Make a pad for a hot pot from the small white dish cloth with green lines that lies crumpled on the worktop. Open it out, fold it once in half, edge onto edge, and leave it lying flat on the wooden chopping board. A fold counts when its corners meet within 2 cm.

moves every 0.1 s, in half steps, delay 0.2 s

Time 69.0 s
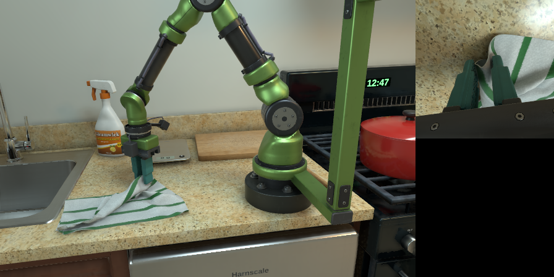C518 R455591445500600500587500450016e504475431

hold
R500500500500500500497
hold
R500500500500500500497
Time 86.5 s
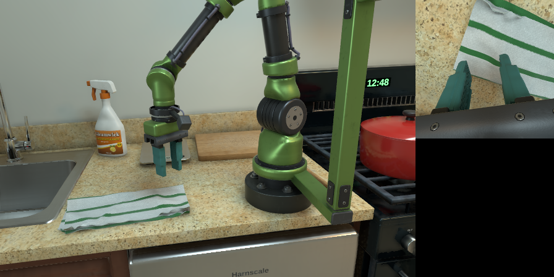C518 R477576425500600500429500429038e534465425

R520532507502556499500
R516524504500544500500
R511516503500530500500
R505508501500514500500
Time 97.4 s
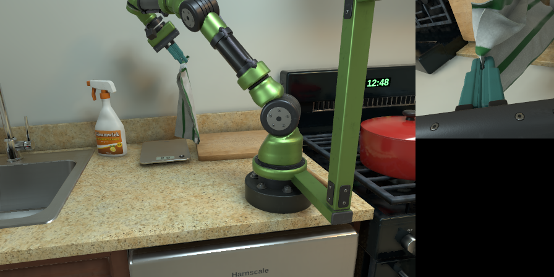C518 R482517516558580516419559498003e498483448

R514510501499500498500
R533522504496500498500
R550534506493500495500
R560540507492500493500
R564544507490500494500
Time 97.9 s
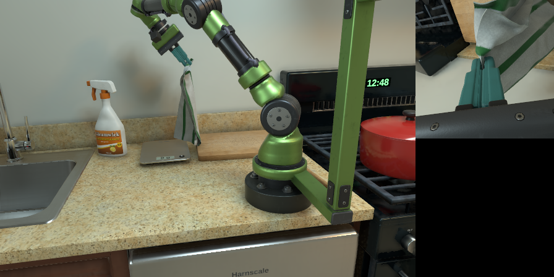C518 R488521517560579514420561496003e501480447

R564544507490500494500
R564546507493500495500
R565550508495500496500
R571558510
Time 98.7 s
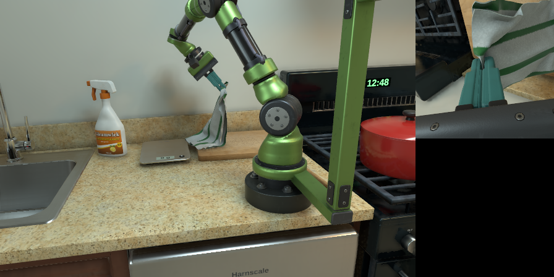C518 R516543521563577508423564491003e509476448

R574568508499500503500
R574570508
R577570509
R577568509501500502500
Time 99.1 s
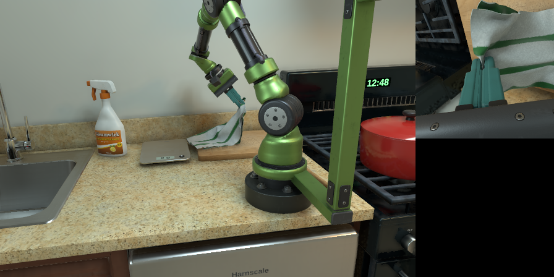C518 R532558522562578507423563491003e511475451

R575568510
R565564508
R557558506
R545550506
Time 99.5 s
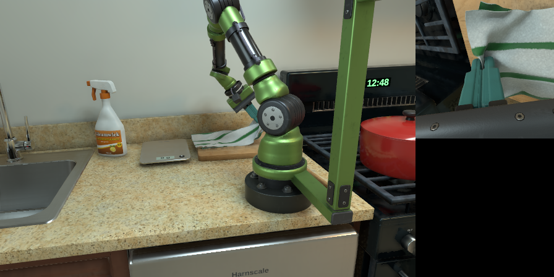C518 R548573524562578507422562491003e512478459

R535544505
R525538504
R520532502e490520519
R512518500e492512509
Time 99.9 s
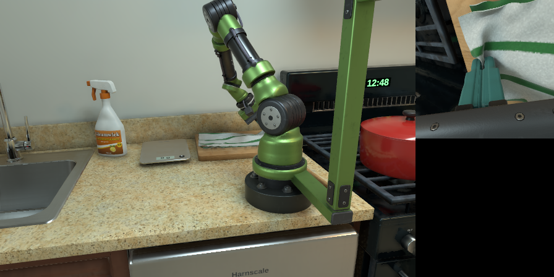C518 R558584526562578507422562491003e511484468

Re497504502
hold
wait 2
R500500500500500500527
hold
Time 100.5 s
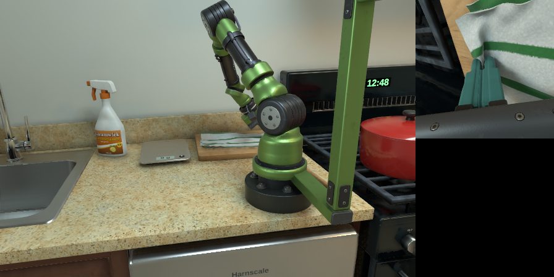C518 R560587525562579507422562491003e509486469

hold
hold
R496504500
hold
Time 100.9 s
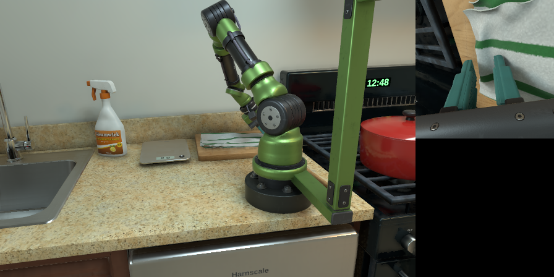C518 R560586526562578507422562491029e510485469

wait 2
R496504500
R487490498
R477472497499498503500
R471452494500500504500
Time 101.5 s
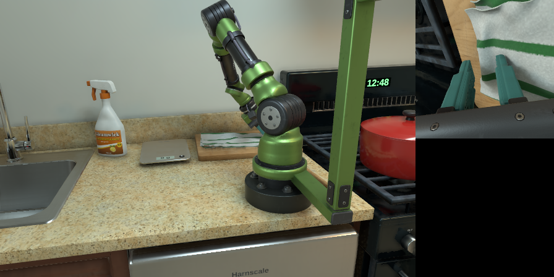C518 R559586526562578507422562491030e510486469

R468440489499500510500
R478432474496500533500
R492428458492500558500e606428427
R498424453492500570500e604440421
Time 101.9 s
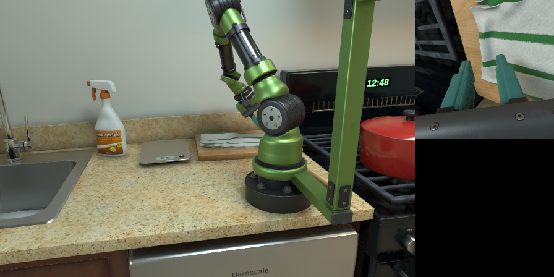C518 R553573522552585506416553490030e518475458

R498428453491500568500e586460429
R498442462494500554500e559478450
R498458476496500537500e532490472
R498480489497500518500
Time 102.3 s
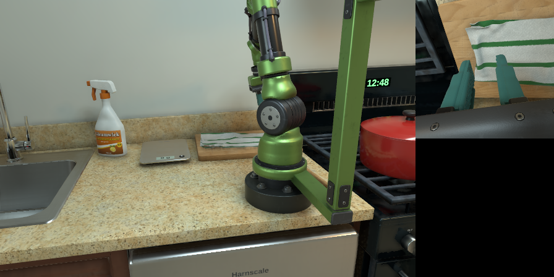C518 R552559514512599502401512488030e534467446

R502494496
hold
R500500500500500500500
R497502499
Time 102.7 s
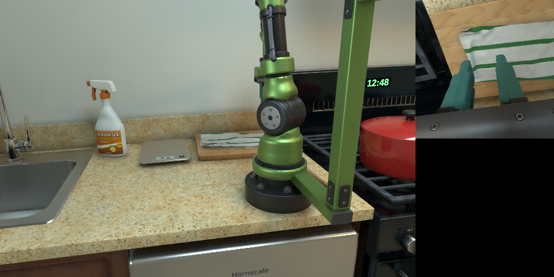C518 R552556512500600500401500488030e538465442

R484506500
R463510501
R434518502
R411526503
R399532501
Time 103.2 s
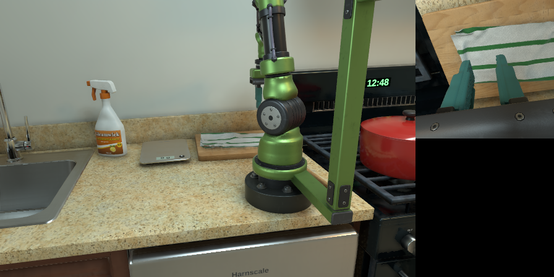C518 R547557512500600500401500488030e538466442

R393534500
R392534498
R392536498
R396536496
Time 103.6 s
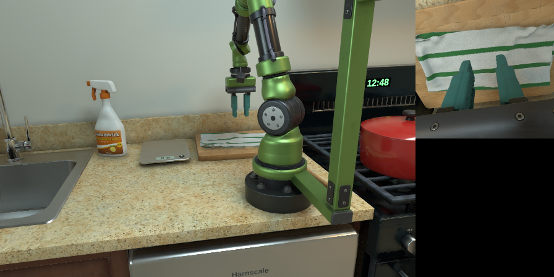C518 R525564512501600500401501488030e530467444

R404534494
R428526496
R452518498
R476510498
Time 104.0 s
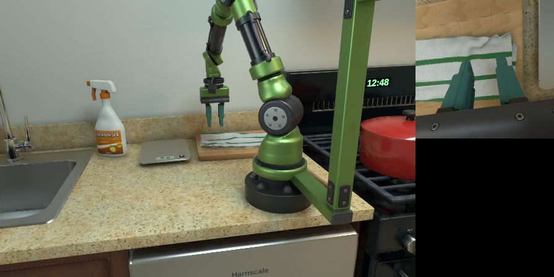C518 R504571511501600500401501488030e519471447

hold
hold
hold
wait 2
R501498502
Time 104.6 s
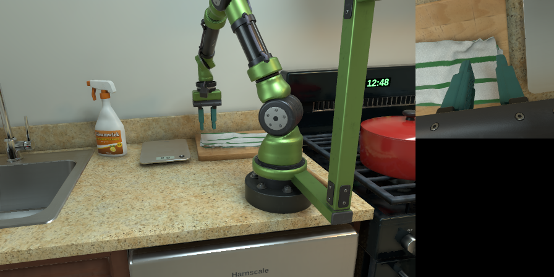C518 R499573510500600500401500488030e516472448

hold
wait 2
R500504500500486500497
R500508500500468500500
R501512497500448500500
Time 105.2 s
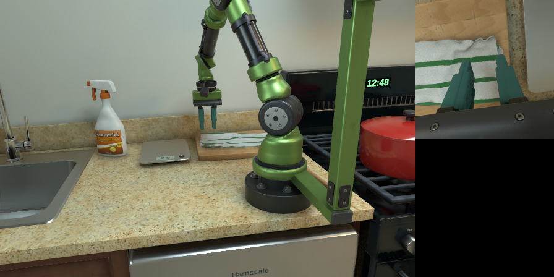C518 R499573511500600500401500487030e516472448

R500516496500434500500
R501516497500428500500
R501516497500426500500
R501516497500426500500
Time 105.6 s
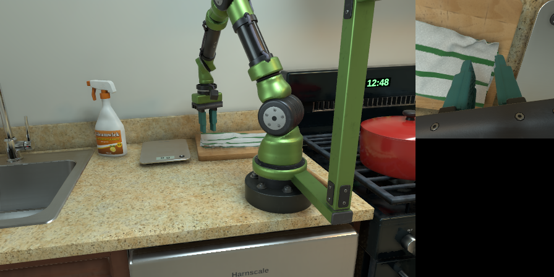C518 R499576510500600500418500443027e518472450

R500516496500426500500
R501516497500426500500
R499516498500428500500
R499516498500432500500
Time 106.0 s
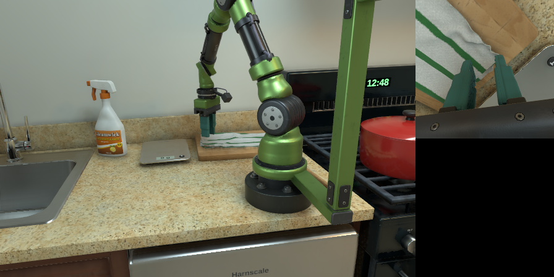C518 R500580509500600500460500408027e519472453

R501516497500438500500
R501520497500460500500
R501526497500482500500e484510509
R501530497500492500500e476512507
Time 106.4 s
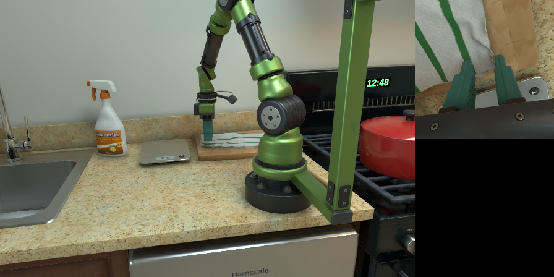C518 R500584509500600500501500400027e520473456

R501528497500494500500
R499516498
hold
hold
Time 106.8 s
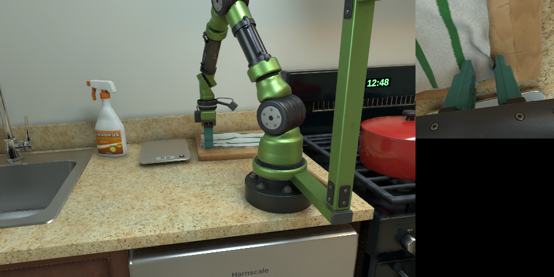C518 R500589508500600500506500400027e517475457

R500500500
hold
hold
R497502499
hold
R500500500
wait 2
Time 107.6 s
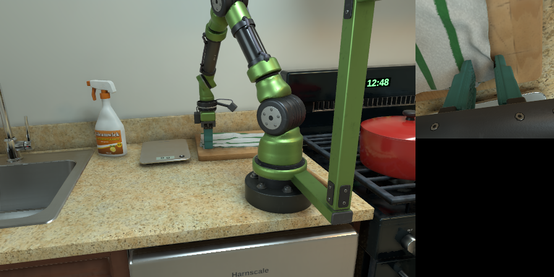C518 R499589508500600500506500400027e516475457

hold
R500500500500500500495
hold
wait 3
R500500500500500500495
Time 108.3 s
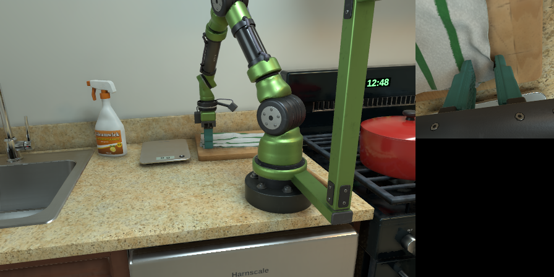C518 R499589508500600500506500400023e517475457

hold
R500500500500500500495
hold
R500500500500500500497
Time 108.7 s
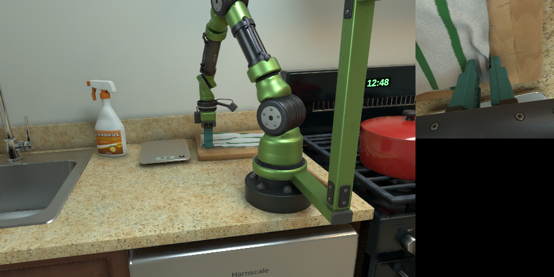C518 R499589508500600500506500400012e517475457

hold
R500500500500500500497
hold
R499502498500500500497
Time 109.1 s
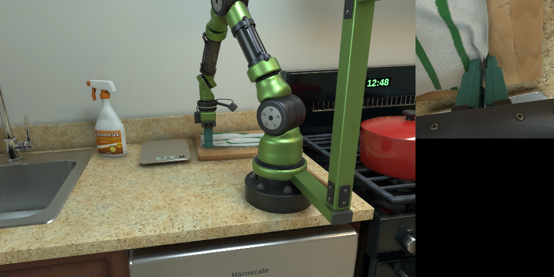C518 R500589508500600500506500400009e517475457

hold
R500506496499500498500
R501506497
hold
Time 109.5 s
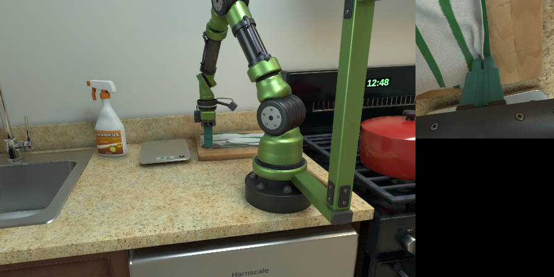C518 R499588509499600501506501400002e517475457

R501506497499500498505
hold
hold
hold
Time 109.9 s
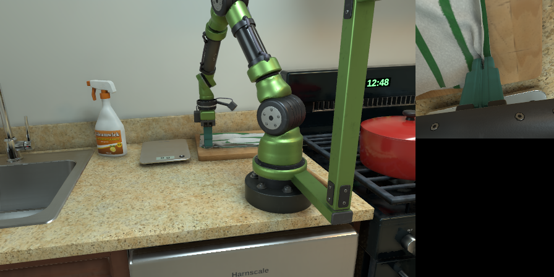C518 R499588509500600500505500400002e517475457

hold
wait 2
R498490501
R497476506
R492480518
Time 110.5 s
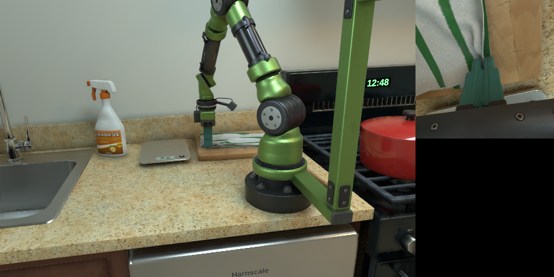C518 R499588508500600500505500400003e517475457

R489496525
R495514515
R500522500
R500516496501500502500
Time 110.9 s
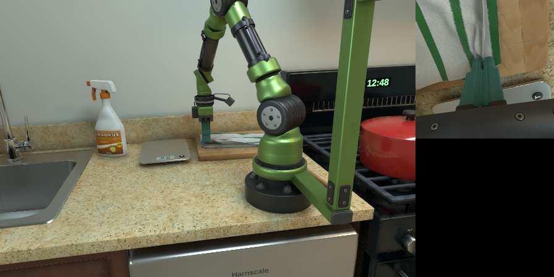C518 R498586512501600500506500400003e516476458

hold
hold
hold
R499500498500500500517
hold
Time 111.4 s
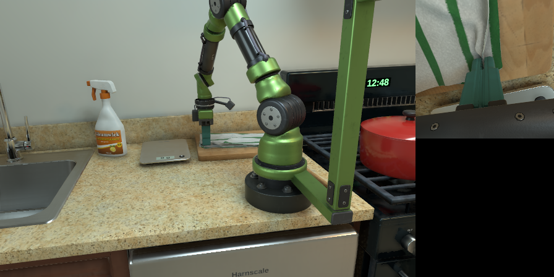C518 R497588511500600500506500400003e515476459

hold
hold
hold
hold
hold
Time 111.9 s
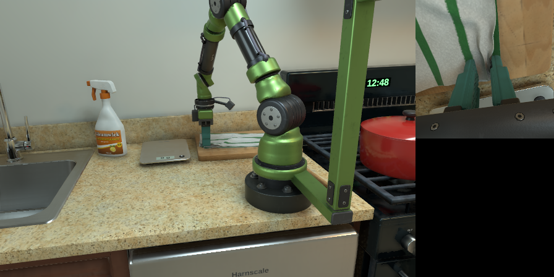C518 R497588511500600500506500400020e515476458

hold
R501498502
R500482500
R502462499
R501440497
R504422495
R510410485
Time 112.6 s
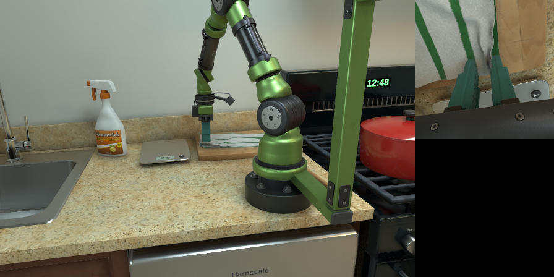C518 R498581511500600500506500400020e518474455

R515408478
R515426478
R510450485
R505476493
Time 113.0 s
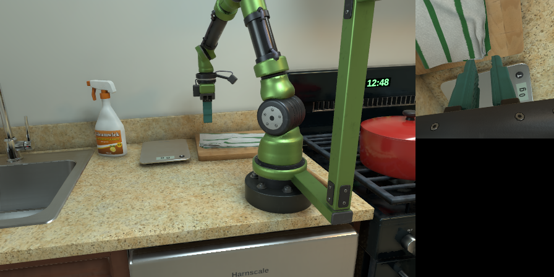C518 R500564508500600501505501400020e526469447

hold
hold
hold
R500502500500500500540
R500500500500500500540
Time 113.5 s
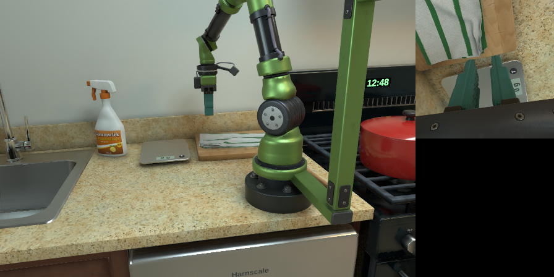C518 R501559506500600500506500400020e530467443

R500500500500500500540
R500500500500500500540
R500500500500500500540
R500500500500500500540
R500500500500500500540
hold
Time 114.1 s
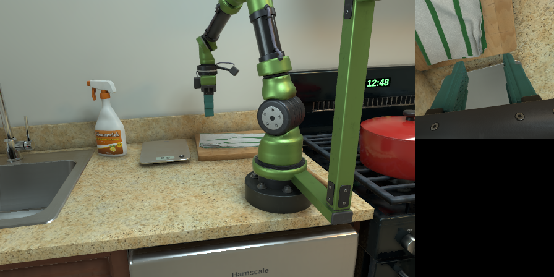C518 R501559506500600500506500400061e530467443

hold
hold
hold
hold
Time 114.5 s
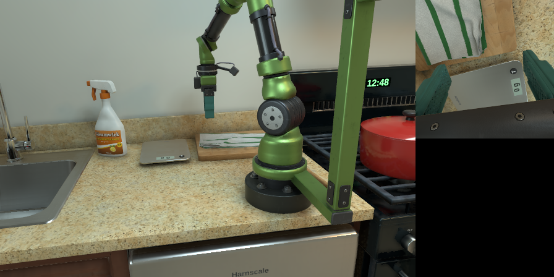C518 R501559506500600500506500400094e530467443

hold
hold
hold
hold
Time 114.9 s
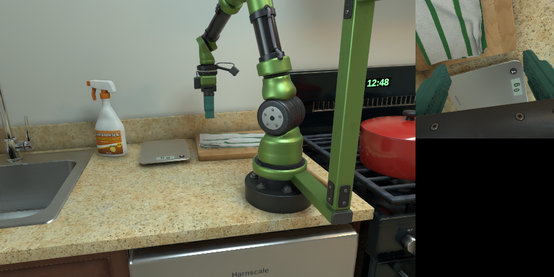C518 R501559506500600500506500400094e530467443

hold
hold
hold
hold
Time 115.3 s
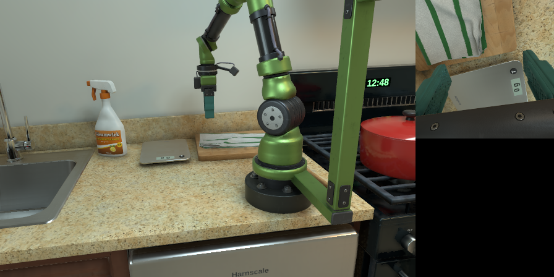C518 R501559506500600500506500400094e530467443

done
